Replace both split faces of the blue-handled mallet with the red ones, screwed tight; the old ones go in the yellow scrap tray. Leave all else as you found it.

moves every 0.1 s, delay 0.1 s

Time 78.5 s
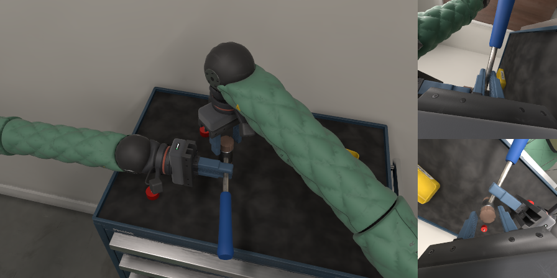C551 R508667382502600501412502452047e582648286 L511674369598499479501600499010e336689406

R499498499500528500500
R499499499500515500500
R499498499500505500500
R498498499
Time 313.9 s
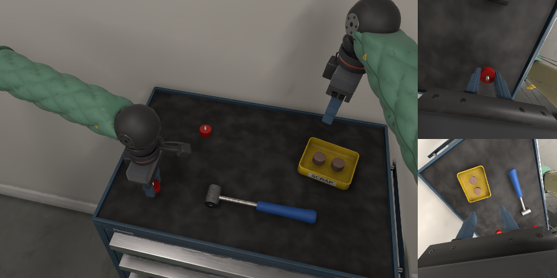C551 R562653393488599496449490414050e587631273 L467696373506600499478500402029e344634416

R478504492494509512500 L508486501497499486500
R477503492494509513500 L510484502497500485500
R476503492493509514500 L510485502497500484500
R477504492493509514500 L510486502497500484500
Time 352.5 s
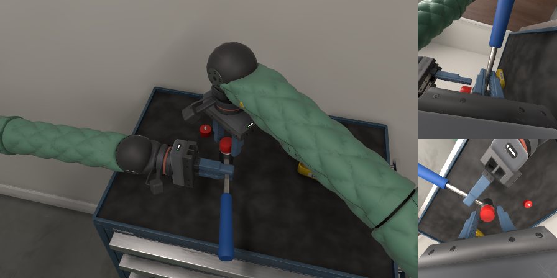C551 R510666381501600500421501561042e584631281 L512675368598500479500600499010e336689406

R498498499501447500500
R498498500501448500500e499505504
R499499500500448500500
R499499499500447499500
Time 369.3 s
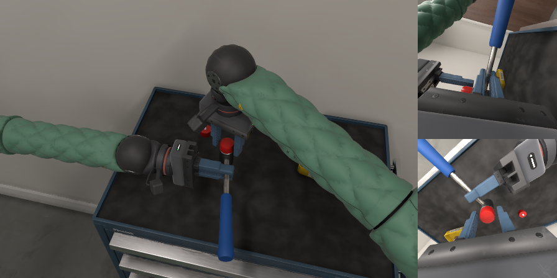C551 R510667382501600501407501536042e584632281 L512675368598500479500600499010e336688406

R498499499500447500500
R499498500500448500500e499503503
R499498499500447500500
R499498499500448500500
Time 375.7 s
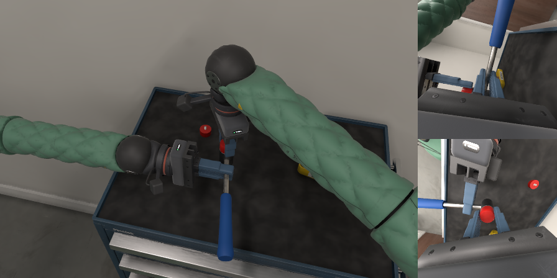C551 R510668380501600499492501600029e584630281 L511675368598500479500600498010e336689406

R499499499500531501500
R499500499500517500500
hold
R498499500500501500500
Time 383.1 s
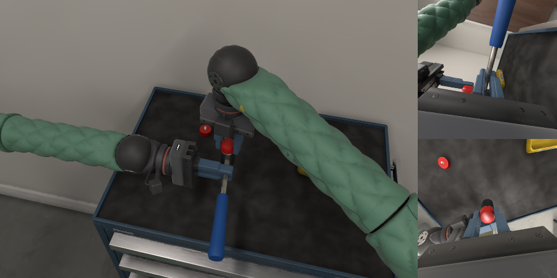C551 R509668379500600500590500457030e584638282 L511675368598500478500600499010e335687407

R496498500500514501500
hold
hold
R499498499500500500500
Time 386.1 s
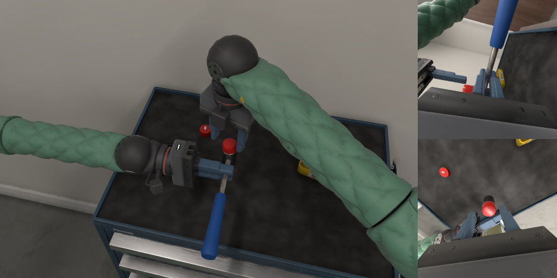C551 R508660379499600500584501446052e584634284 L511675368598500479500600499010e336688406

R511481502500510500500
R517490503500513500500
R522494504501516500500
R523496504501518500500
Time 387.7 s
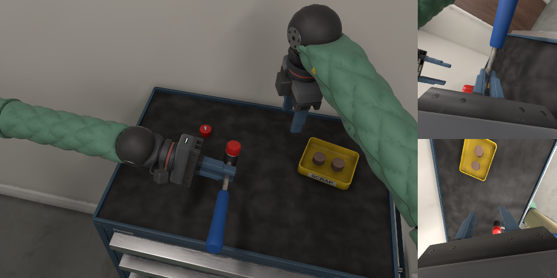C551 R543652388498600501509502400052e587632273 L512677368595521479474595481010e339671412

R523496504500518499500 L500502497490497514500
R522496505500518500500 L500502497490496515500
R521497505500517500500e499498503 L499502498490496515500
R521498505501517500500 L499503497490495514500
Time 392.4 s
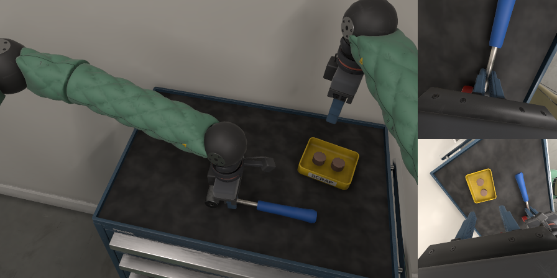C551 R565652394500600503454503411052e587631271 L513705367511599498479500402010e387636409

hold
L499497499500500500500
hold
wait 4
L498499499500500501515
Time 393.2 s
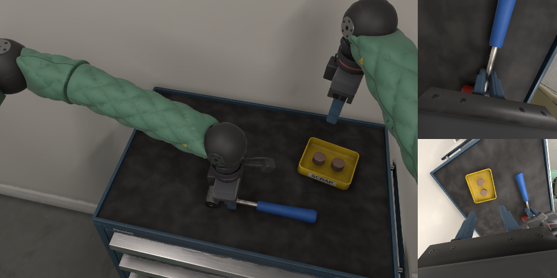C551 R565652394500600503454503411052e587631271 L513705367511599498479500402010e387636409

L498499499500500502512
hold
hold
L499499500500500500517
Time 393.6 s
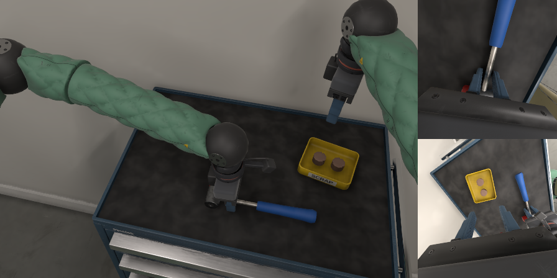C551 R565652394500600503454503411052e587631272 L513705367509600498479500402022e388636409

hold
hold
hold
hold
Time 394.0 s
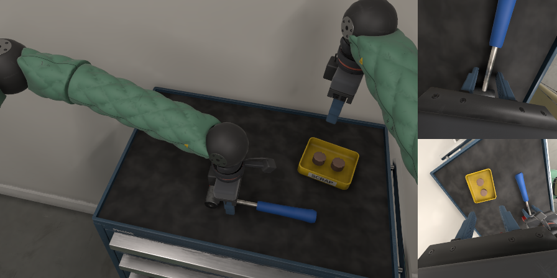C551 R565652394500600503454503411052e587631272 L513705367509600498479500402039e388636409

hold
L499496499
L498491499501500501500
L497485499501500503506
L497479500501501504500
L496475501501501505504
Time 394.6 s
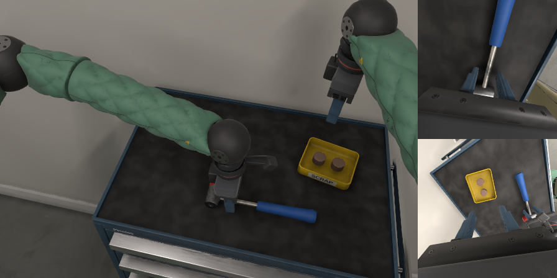C551 R565652394500600503454503411052e587631271 L513700367506600499479500402039e389632408

L495471502502500507500
L492473510502500506505
L490481523501500504500
L487491536500500502506
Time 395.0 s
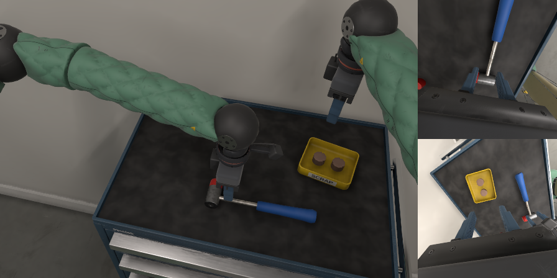C551 R566652393500600503454503411052e587631272 L510691371498600501478500402044e389625408

L485496542
L485498544
L486498543
R499498498 L487498542
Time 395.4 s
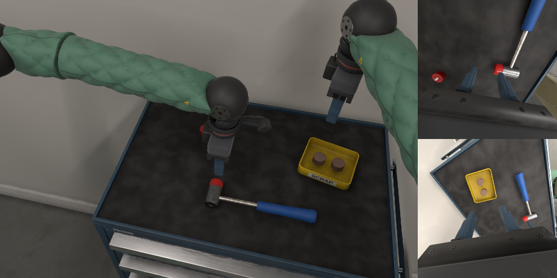C551 R565652394500600503454503411052e587631272 L505690389497600500478500402045e381626410

L487498542501500500505
L487498542500500500503
L486499543
L487500540
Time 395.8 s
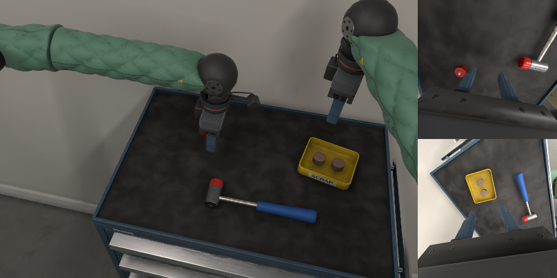C551 R566652393500600503454503411052e587631271 L501690407497600500478499402048e375627412

L489502536
L491505527
L493510519
L495511512501500500503
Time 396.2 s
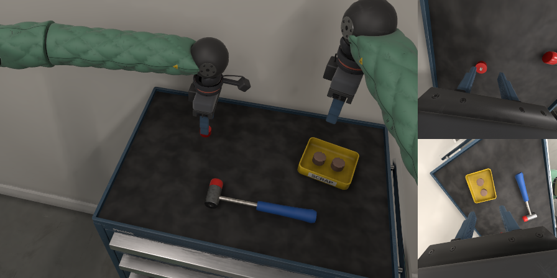C551 R565652394500600503454503411052e587631271 L497693419497600500478499402048e371629413

L496510508
L496506505
L497502502
hold
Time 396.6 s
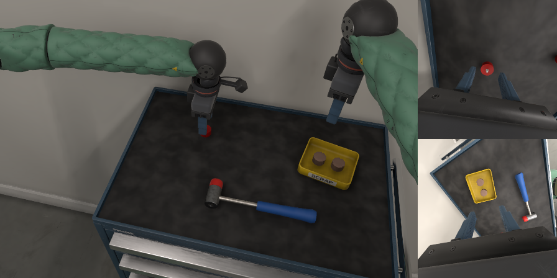C551 R566652394500600503454503411052e587631271 L496696422497600501478500402051e371630413

hold
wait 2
L499501500500500499503
L499504500500500499496
L498508499
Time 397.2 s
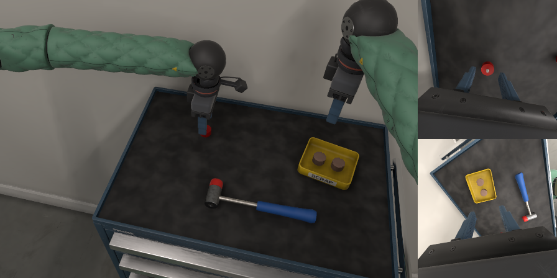C551 R566652394500600503454503411052e587631271 L497697422498600501478500402051e370631413

L498510499500500499492
L499512499
L499512499
L499509499500500499500
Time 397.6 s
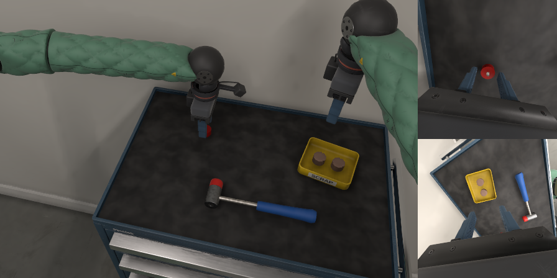C551 R565652394500600503454503411052e587631271 L497702422499600501478500402046e370634414

L499506499
L499502499
L499500499500500500503
hold
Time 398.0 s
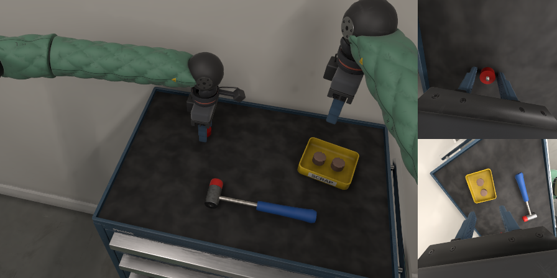C551 R565652394500600503454503411052e587631271 L497704422499600500478500402046e370635414

L499498500500500500460
L499498500500500499460
L499498499500500499460
Le508501499
Re498503507 L498498499500500500464
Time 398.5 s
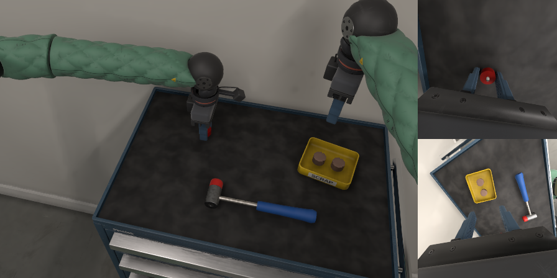C551 R565652394500600503454503411052e587631271 L497704422500600500478500402029e370635414

hold
hold
hold
hold
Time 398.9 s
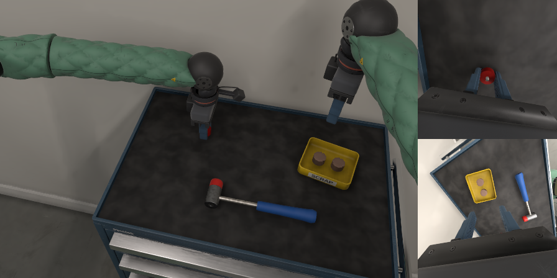C551 R566652394500600503454503411052e587631271 L497704422500600500478500402029e370635414

hold
hold
R496498498499501501500 L499494499
R494499497499502503500 L499489499
R491500497498503504500 L499484499
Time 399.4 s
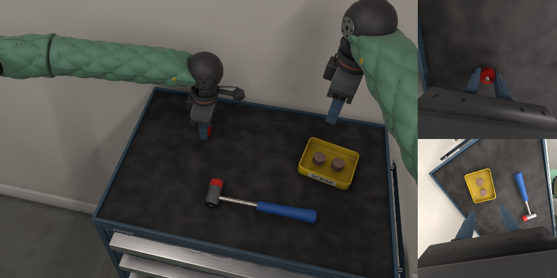C551 R565652393498600502453501412052e587632271 L497703422500600500478500402029e370634414

R489501496497504506500 L499482497500500498500
R485502495496505508500 L499482494499500495500
R483502494495506509500 L498484490498500491500e490503502
R480502493495507511500 L499484487497500488500
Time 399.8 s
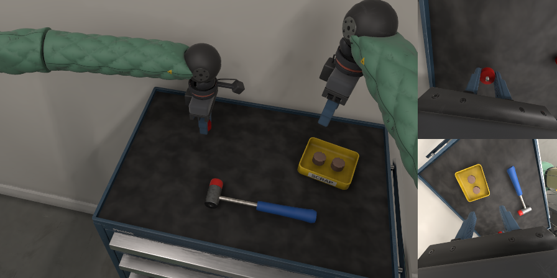C551 R560653392488599498447491415052e587633272 L497696420506600499478500402029e366632414

R478502493494508513500 L498484486497500486500
R478504492494509513500 L499485484496500485500
R477504492493509513500 L499484484496500484500
R478503492494509513500 L499485485496500485500
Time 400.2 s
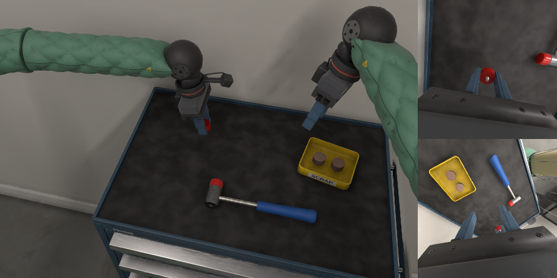C551 R551655389469595492441474424052e587636272 L497690414526596494478500402029e355636416

R478502493494509514500 L499485485497500485500
R478502493494509514500 L499485485497500485500
R478502493493508513500 L499484485496500485500
R478502493493508513500 L499484485496500485500
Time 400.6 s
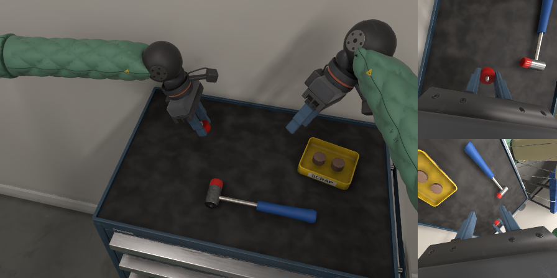C551 R543657387451586489438456435052e588640270 L496684408546588490478500402029e344642416

R478502494494509513500 L499485485496500485500
R478502494494509514500 L499486484497500485500
R478502494494509514500 L499486485497500484500
R478501494494509514500 L498486484497500484500
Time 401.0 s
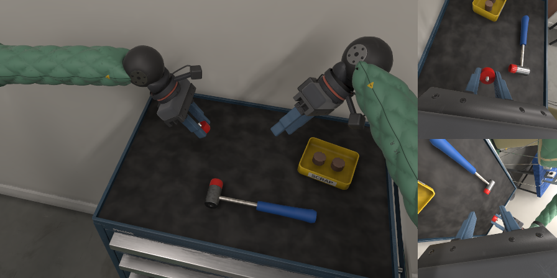C551 R535658385434574489441439447052e588645267 L496679402563576486479500402029e335649416

R478501494494509513500 L497486485496500485500
R478501494494508513500 L498487484496500485500e487523496
R479502494493509514500e500511495 L498487485496500484500
R480502494493509514500 L498488485497500484500
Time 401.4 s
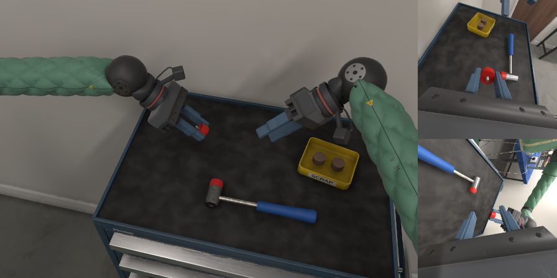C551 R527660383420559492448425460052e589649262 L496674396578560482479499402029e328657414

R480501494494509513500 L498487485497500485500
R479502494494509513500 L498488485497500485500
R480500495494508513500 L498489485497500485500
R480501496494509514500 L498490485496500484500
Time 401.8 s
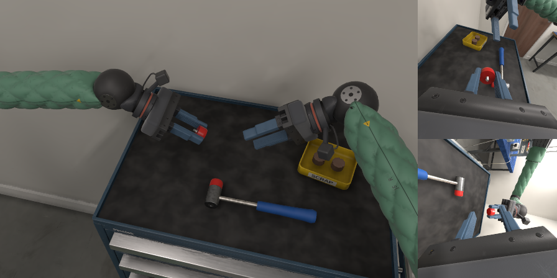C551 R519661381410543498459413473052e590652256 L495670390589542480479499402029e322667411

R480501496494509514500 L498490485496500484500
R480502495494509514500 L497489485497500484500
R480501495494509513500 L497490484497500485500
R480502495494509513500 L497492486497500486500
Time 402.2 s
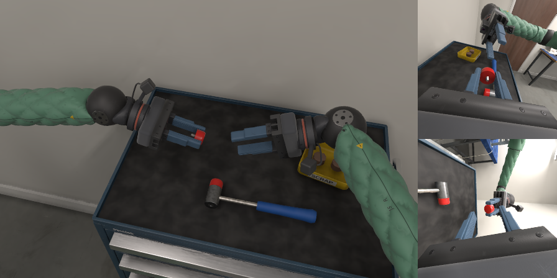C551 R512662379404525507474405485052e590657250 L495666385595521479479499402029e319678407

R481501496494509513500 L497494487497501488500
R481502498494508512500 L497495489498500490500
R482502500495507511500 L497494491498500491500
R483502502496506509500 L497495493499500493500
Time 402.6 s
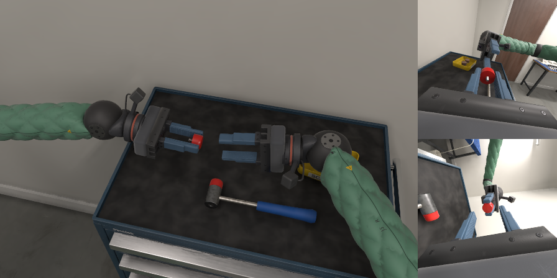C551 R505664379402509517490401495052e590661246 L494665381597505478478499402029e318687404

R485501503497505507500e499507505 L498496494499500496500
R488500503497503505500 L499497496499500498500
R492499502498502504500 L499498497
R495498500
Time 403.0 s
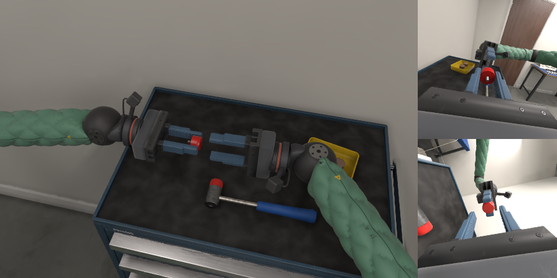C551 R500665380402502522498400500052e589662246 L493664380597501478478498403029e318690403

hold
hold
hold
hold
R496499500500500500497
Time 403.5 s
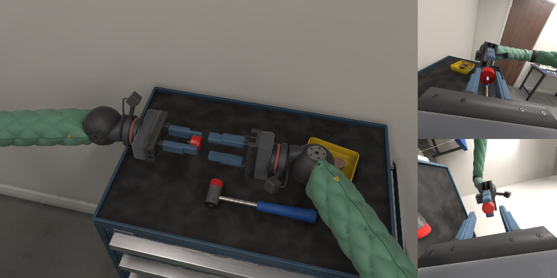C551 R500665380403501522499400500052e589662245 L493664380597501478478498403029e318690403

R492498501500500500494
R488498502
R486497504
R485498504
